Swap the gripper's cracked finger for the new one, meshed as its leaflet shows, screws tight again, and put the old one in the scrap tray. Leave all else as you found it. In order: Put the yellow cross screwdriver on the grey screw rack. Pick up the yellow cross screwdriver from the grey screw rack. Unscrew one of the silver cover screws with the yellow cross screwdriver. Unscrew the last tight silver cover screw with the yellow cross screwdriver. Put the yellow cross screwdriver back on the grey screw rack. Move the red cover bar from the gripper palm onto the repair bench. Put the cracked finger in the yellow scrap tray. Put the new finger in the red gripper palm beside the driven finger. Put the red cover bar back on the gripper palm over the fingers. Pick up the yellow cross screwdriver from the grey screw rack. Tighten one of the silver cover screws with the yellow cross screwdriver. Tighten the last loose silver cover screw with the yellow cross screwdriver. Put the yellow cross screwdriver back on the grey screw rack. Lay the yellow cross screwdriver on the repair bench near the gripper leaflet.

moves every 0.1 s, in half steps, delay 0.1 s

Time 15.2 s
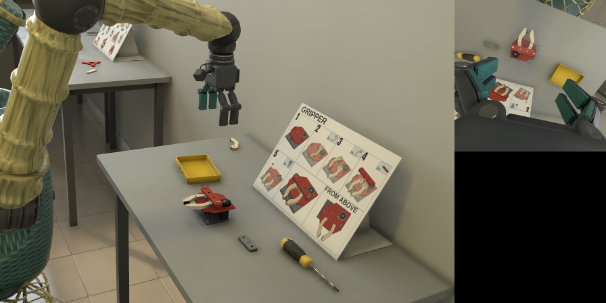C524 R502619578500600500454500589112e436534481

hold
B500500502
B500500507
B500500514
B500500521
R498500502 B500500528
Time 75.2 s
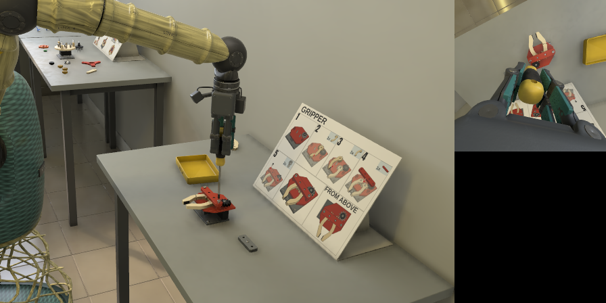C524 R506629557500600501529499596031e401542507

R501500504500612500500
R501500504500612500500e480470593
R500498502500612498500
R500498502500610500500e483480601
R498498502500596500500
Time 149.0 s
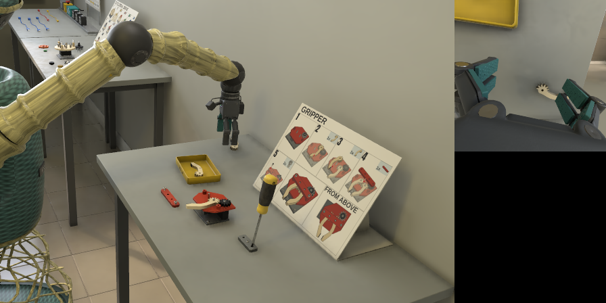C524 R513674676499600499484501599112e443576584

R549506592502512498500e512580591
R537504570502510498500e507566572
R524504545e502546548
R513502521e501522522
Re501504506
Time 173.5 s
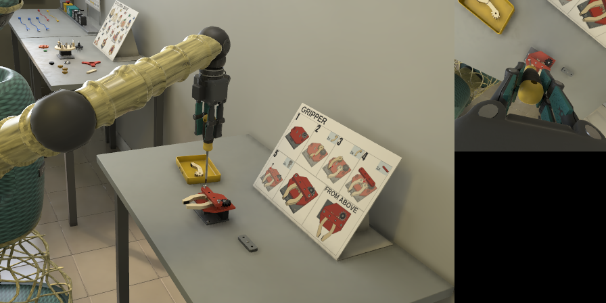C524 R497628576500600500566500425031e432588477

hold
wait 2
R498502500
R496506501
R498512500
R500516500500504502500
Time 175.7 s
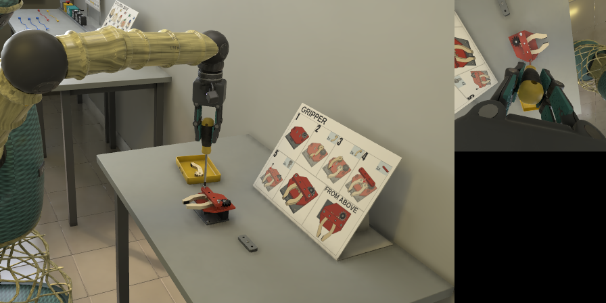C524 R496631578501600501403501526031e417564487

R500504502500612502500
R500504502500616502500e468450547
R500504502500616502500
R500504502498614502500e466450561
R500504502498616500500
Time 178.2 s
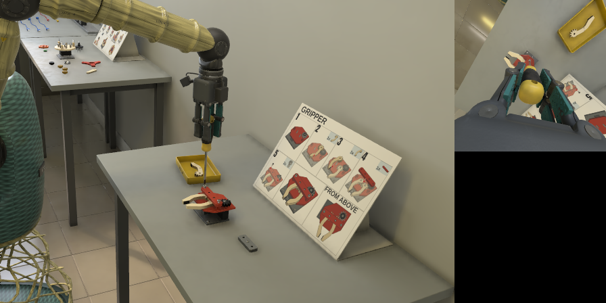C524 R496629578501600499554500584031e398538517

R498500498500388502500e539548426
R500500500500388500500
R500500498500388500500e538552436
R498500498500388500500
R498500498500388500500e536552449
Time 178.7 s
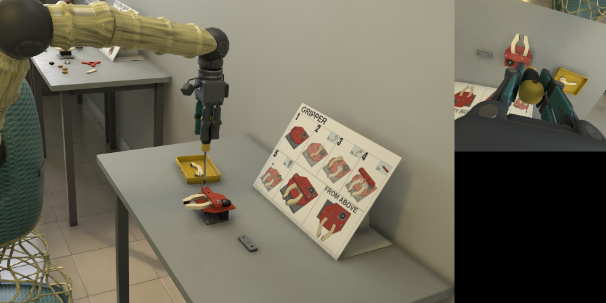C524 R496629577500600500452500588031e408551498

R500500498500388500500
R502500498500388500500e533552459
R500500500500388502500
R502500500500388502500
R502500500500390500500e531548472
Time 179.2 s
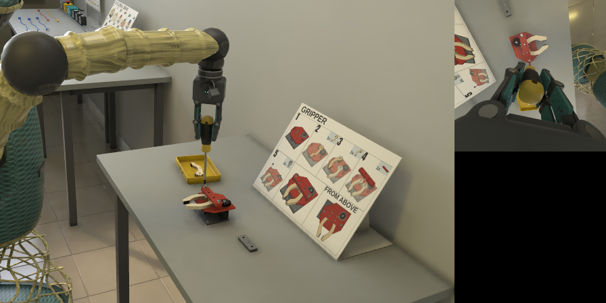C524 R496629577500600500400500500031e417564486

R502500500500392500500
R502502500500392500500
R502500502500392500500e526542482
R502500502500394500500
R502500500500394502500e525540489
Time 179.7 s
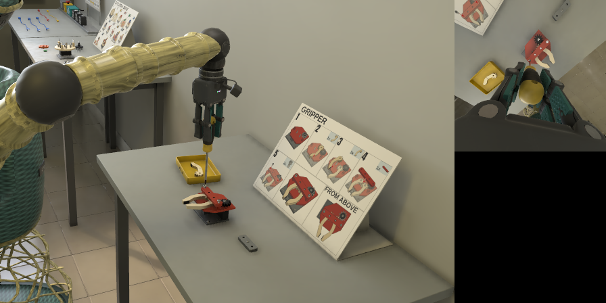C524 R497629576500600500449500414031e425576480

R500498502500406502500
R501500504500422500500
R500506502500450500500
R500516502
R500514502500516500500e501506496
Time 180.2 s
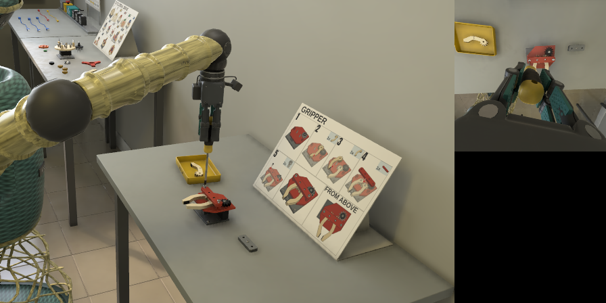C524 R497630577500600500515500401031e429584478

R498506502500548500500e494492501
R498504500500576500500
R498504500500596500500e481470507
R496504501500606500500
R496504501500608500500e478464513
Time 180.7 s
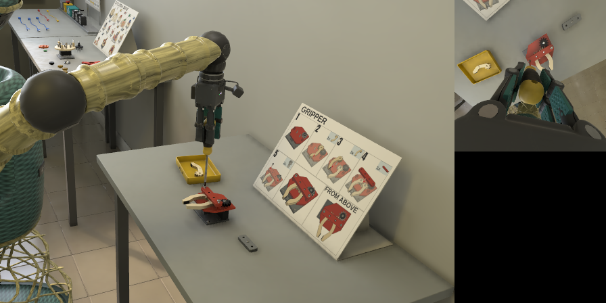C524 R497631577500600500455500411031e427580479

R496504503500610500500
R498504502500610502500e476460519
R498504502500608502500
R498504502500608502500e475458525
R498504502498610500500
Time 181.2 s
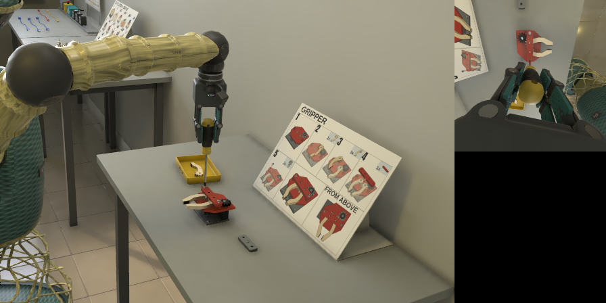C524 R496631577500600501400500492031e420569483

R498506502498612502500e474454534
R501506504500614502500
R500506502500614502500e471452542
R501504504500614502500
R501504504498612502500e469450555
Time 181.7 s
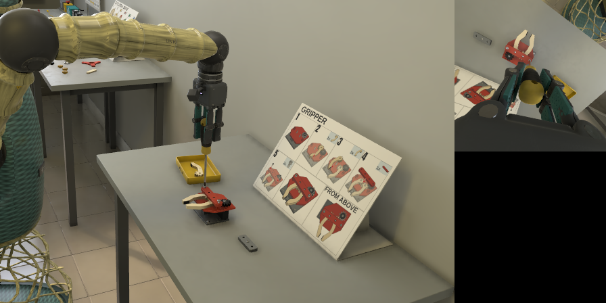C524 R496631577501600501444500583031e412556493

R502504502498612502500
R502504502500614500500e466452563
R500504500500614500500
R500504500498614500500e464454577
R502504500498614500500
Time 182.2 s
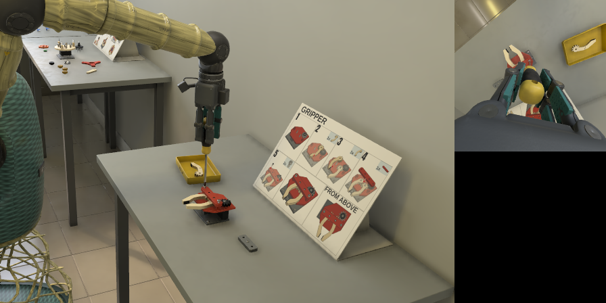C524 R496631578500600501546499589031e402543509

R502504500498614500500
R502504500498606500500e470466593
R502504500496588501500
R502504498498564500500
R500504498498532500500
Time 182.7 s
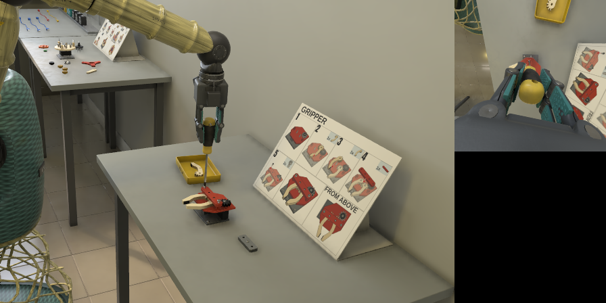C524 R497631578500600501599500516031e394533531

hold
hold
R500496502
R501488504498496500500
R501486506498472500500e509506475
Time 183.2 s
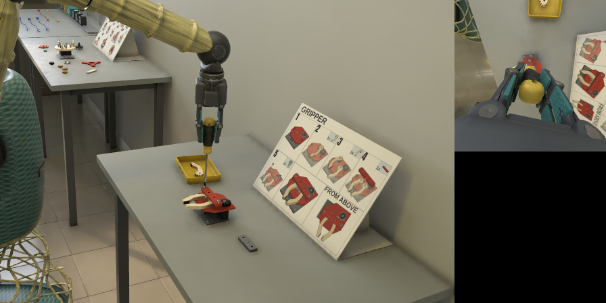C524 R497631578500600500600500508031e392532535

R499492504500442500500
R498500500500414502500
R496500501500396502500e533532413
R494498501500390500500
R496500499502388500500e535544413
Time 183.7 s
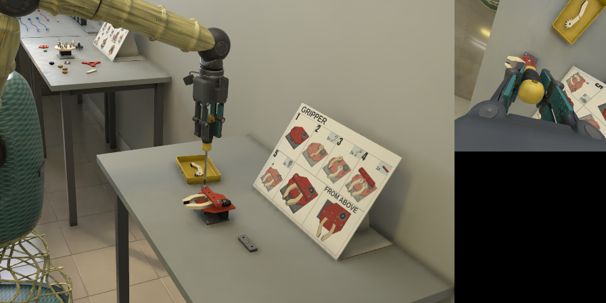C524 R497629579500600499570500571031e397536521

R496500499500388500500
R497500496500388500500e538550424
R498498498500388502500
R499500496500388502500e538554438
R499500496500388500500
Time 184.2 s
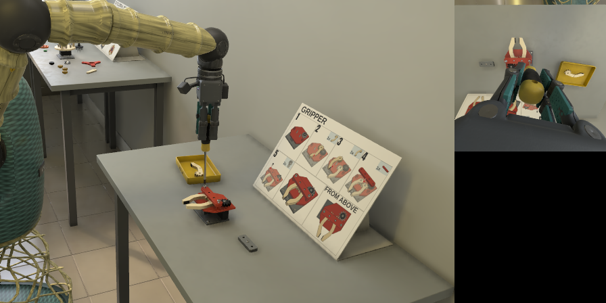C524 R496629578500600500471500596031e407549500

R497500496500388500500e534552449
R498500498500388500500
R502502498500388502500e533552461
R504500497500390502500
R504500497500392500500e530548470
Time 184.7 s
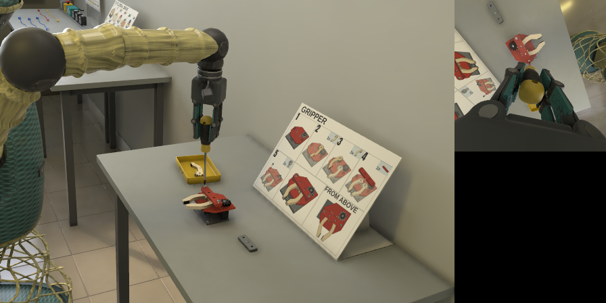C524 R496629576500600500402500521031e416563487

R502500500500394500500
R502500500500394500500
R504500501500394500500e526542482
R504498501500392500500
R504500501500392502500e526542486
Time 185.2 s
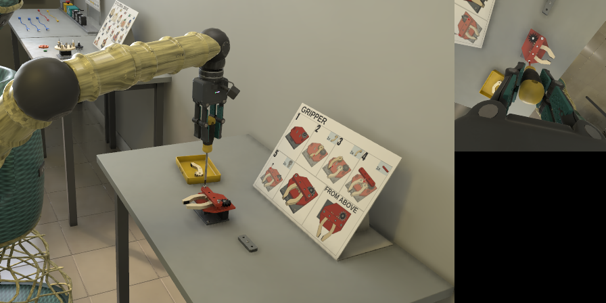C524 R497629576500600500431500428031e424575480

R503500504500394500500
R503502504500404500500
R500500502500420500500e517528494
R500504502500448500500
R500514502500478500500
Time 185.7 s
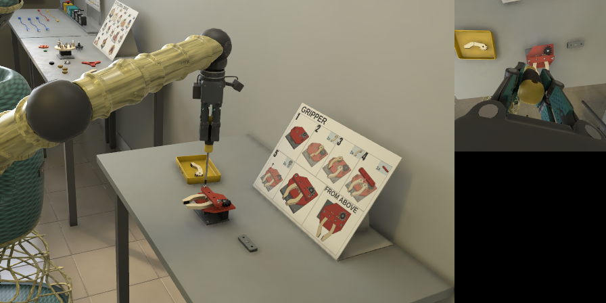C524 R497629576500600500506500400031e429584478

R498514502500512500500
R498508500500546500500
R498504498500574500500e488480504
R498504500500594502500
R496504501500604502500e479466511
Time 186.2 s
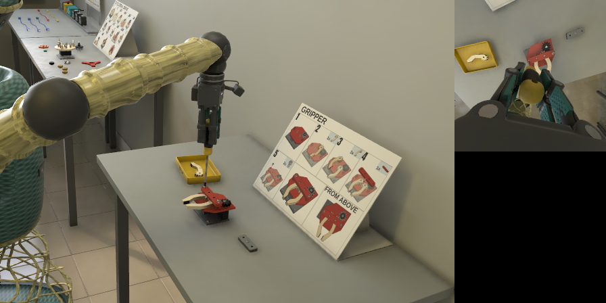C524 R497631576500600501475501403031e428583478

R494504501498608500500
R494504501500610500500e478464515
R496504503500610502500
R496504503500608502500e479460521
R497504504498608502500
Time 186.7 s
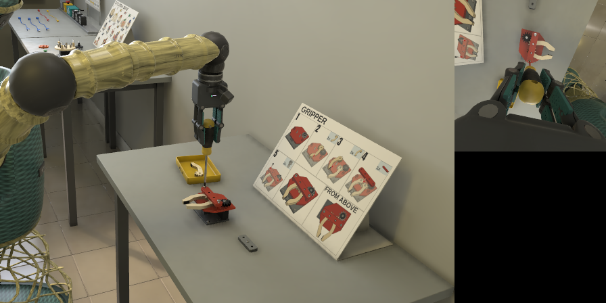C524 R496631576500600501405500470031e422572481

R499504504498610502500e476456529
R499504504500610502500
R501504504500612502500e472454536
R501504506498614500500
R501504506498614502500e472450548
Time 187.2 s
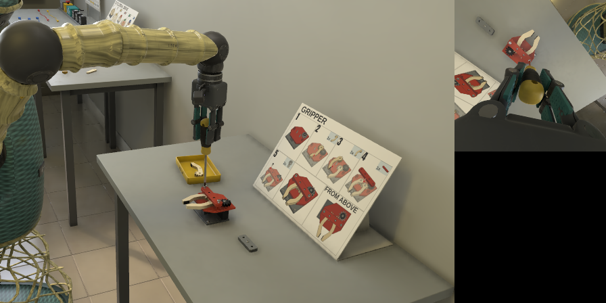C524 R496631577500600501426500567031e415560489

R501504504498614500500
R502504502500612500500e467450555
R502504502500612500500
R502504502500614500500e464452567
R502504502498614500500
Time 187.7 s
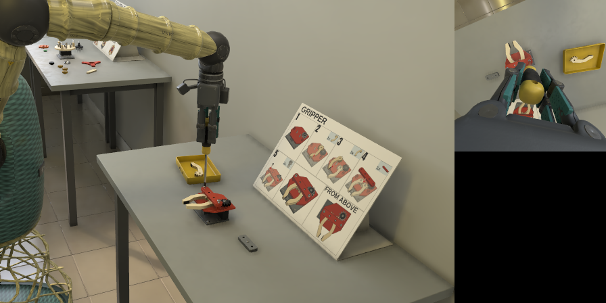C524 R497631578500600501524499597031e406546504

R502504500498612500500e466456581
R502504500498614500500
R502504498498608500500e467462589
R502504498498590500500
R500504498498566500500
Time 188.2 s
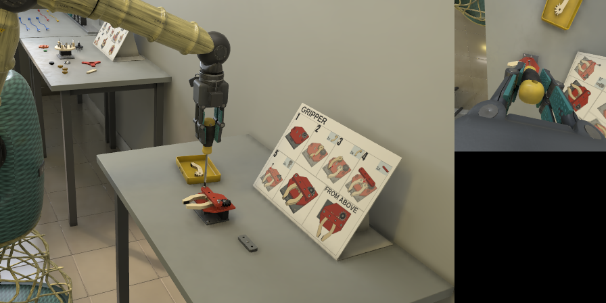C524 R497631578500600501596499529031e396535524

R500504498498534500500
R500504500496510501500
hold
hold
R500496500
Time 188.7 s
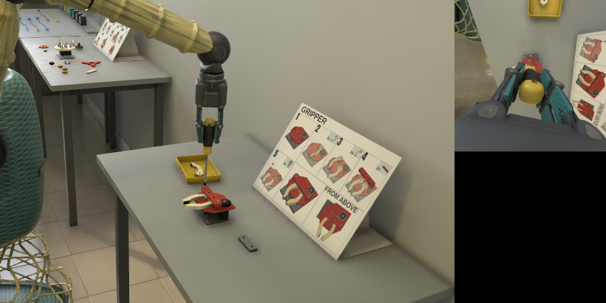C524 R497631577500600500600500507031e393532533

R498488502498494500500
R499486504500470500500e508508473
R499492504500442500500e519516445
R498498500500416502500e527526426
R496498503500398502500
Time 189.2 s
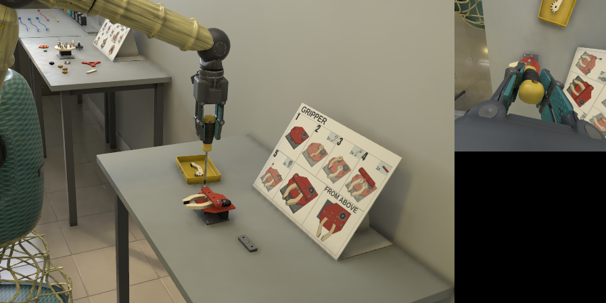C524 R497629578500600499593500537031e394534528

R494498503500390500500e535540413
R496500499500388500500
R497502496502388502500
R498500498502388502500e539552426
R498498498500388500500
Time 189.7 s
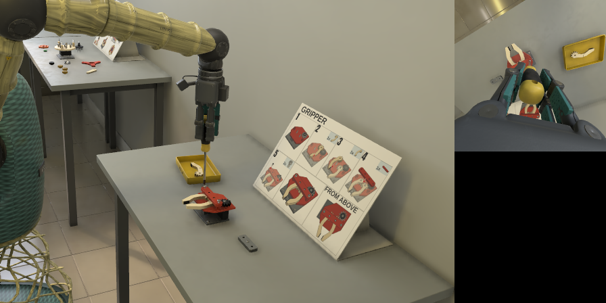C524 R496629578500600500514500599031e404544506

R497500496500388500500e537554441
R498500498500388500500
R500502498500388500500e534554453
R500500498500388500500
R502500498500388500500e533550463
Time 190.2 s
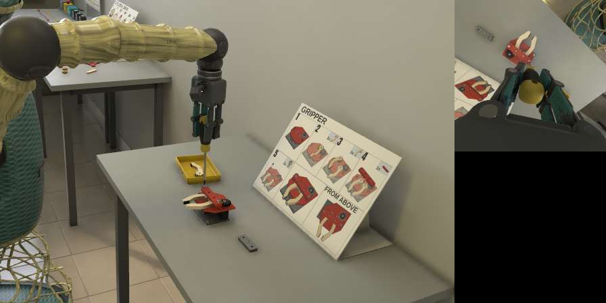C524 R495629577500600500420500560031e413559490

R502500498500390500500
R502500498500392500500e529546472
R502500500500392500500
R504500499500392502500e528544482
R504500501500394502500
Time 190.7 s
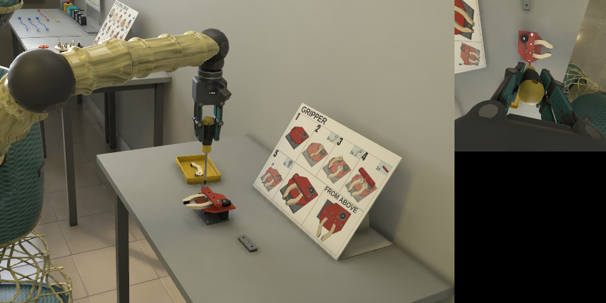C524 R496629576500600500408500461031e421571482

R504500501500394500500e526540484
R502500502500392500500
R502500502500392500500e523538489
R502500502500404500500
R502500502500420500500
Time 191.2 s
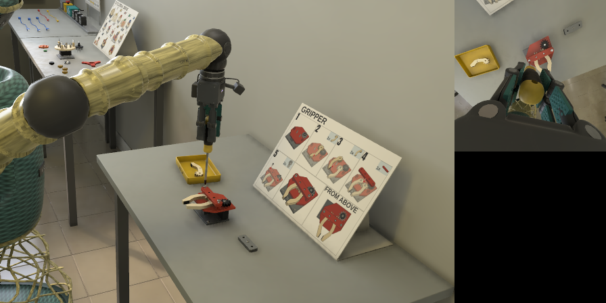C524 R497629576500600500484500401031e428582478

R501504504500448500500e514520496
R499514504500478500500
R500516500500514500500
R498506500500546500500
R498504500500574500500e486478504
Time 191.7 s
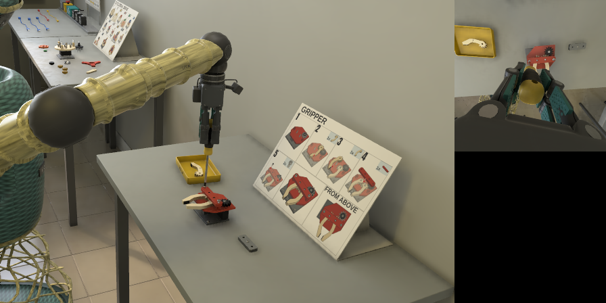C524 R497631576500600500506500400031e431586477

R498504500500594500500
R498504500500604500500e481468511
R496504501500608500500
R496504503500608500500e478464513
R496504503500608500500
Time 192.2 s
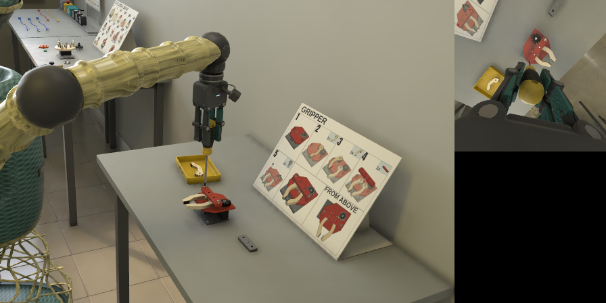C524 R496631576500600501424500435031e425578479

R496504503500608502500e476460519
R496504503500608502500
R499504504498608502500e475456527
R499504504498610502500
R499504504498612502500e474452536
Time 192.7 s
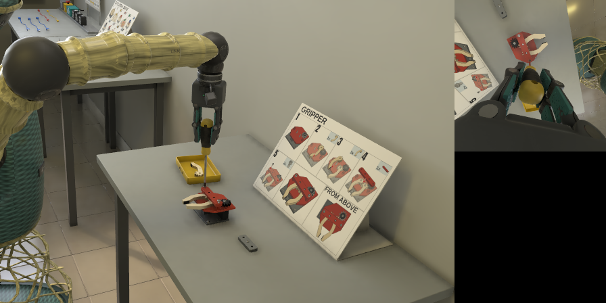C524 R496631577501600501405500530031e418566485

R501504504498614502500
R501504504500614502500e472452546
R501504504500614500500
R502504502500612500500e467450553
R503504504498612502500
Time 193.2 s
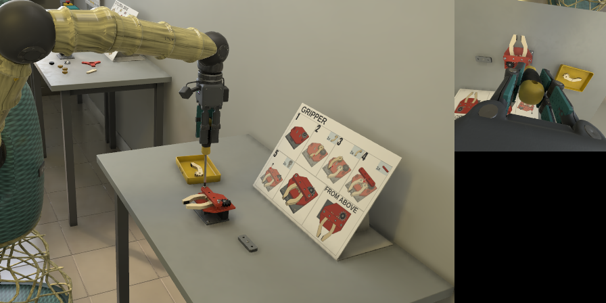C524 R496631578501600501482500598031e410553496

R502504502498612502500e468452567
R502504500498612500500
R502504498498614500500e464454577
R502504498498614500500
R502502498496606501500e467462587
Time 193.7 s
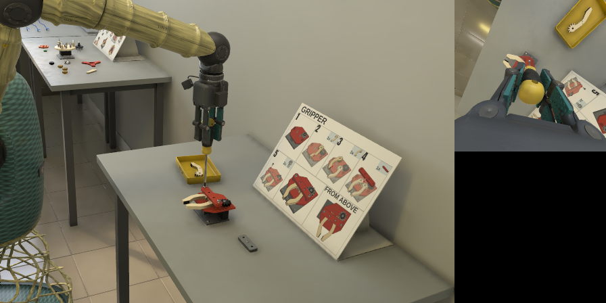C524 R497632578500600501578499563031e401540513

R502502498496590501500
R502502498498566500500
R500502498498534500500
R500502500
hold
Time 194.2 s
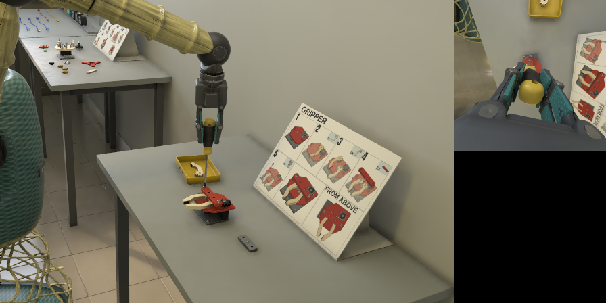C524 R497632577500600501600500507031e394533530

hold
R498494502
R499488504498494500500
R499486504498470500500e507506475
R499492504500442500500e519516447
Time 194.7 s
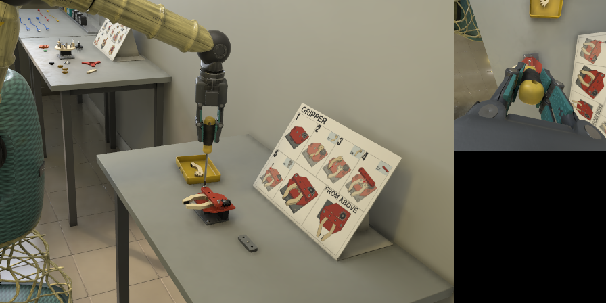C524 R497630578500600500599500511031e393533531

R498500500500416500500e527528428
R496500501500396502500
R496498501500388502500
R498498500502388500500e538546418
R496500499502388500500
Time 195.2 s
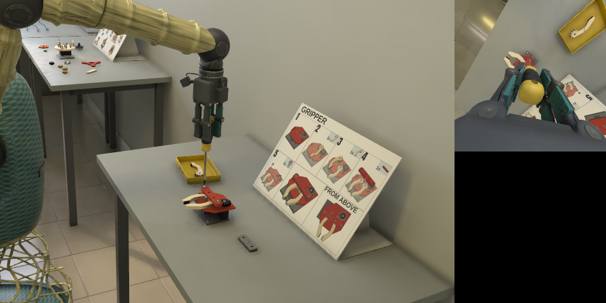C524 R496629578500600499553501585031e400540513

R497502496500388500500e539552430
R496500499500388500500
R498500498500388502500e537552445
R498500498500388502500
R500502498500388500500e534552455
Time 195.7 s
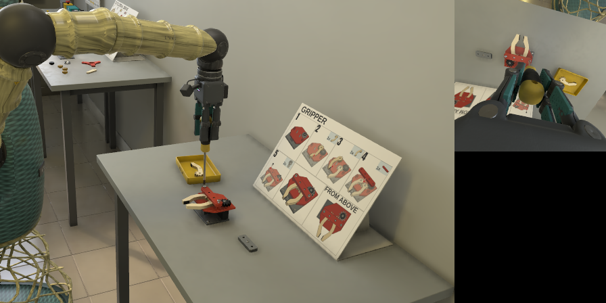C524 R495629577500600500451500587031e410554494

R500500500500388500500
R502500498500388500500e532552466
R502500498500390500500
R502500498500392500500e529546474
R502498500500394500500
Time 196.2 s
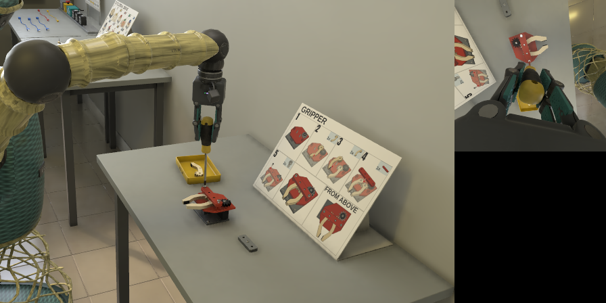C524 R496630576500600500400500501031e419568484

R502500502500394500500e528542482
R502500502500392502500
R504500499500392500500e526540486
R502500502500394500500
R502500502500394500500e523538491
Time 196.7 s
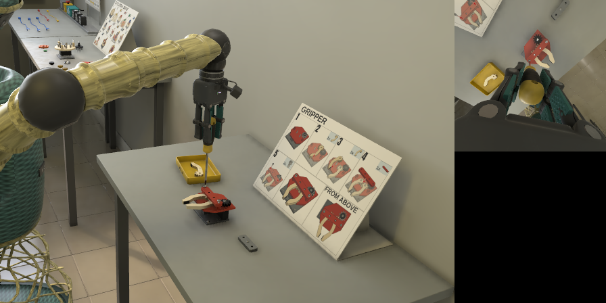C524 R497630576500600500447500415031e426579479

R502498502500402500500
R502500502500418500500
R501506504500448500500
R499514504500480500500e510516497
R498514502500514500500
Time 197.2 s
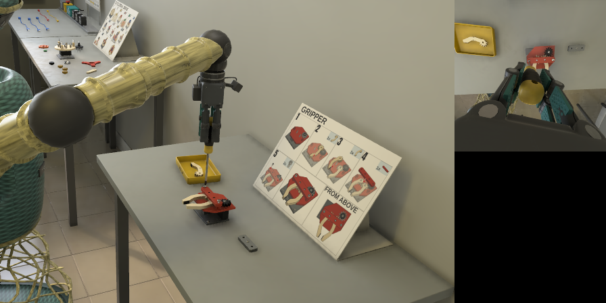C524 R497631576500600500515500401031e431586477

R498506498500544500500
R498502498500572500500
R498504500498594500500e485472506
R498504500498604502500
R496504503500606502500e479464513
